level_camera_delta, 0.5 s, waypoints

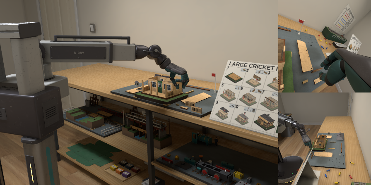R 195 425 1590, 11 99 3, 99 -11 -10, 14, tips 15 33 122, 24 62 123, 7 62 123, -9 31 78, -18 32 70. Base. Camera 550, -1 27 96, 100 5 0

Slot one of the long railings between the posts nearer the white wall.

R541525432475438500501t500500500i500500500m500500500r500499499l500500500 B500500500
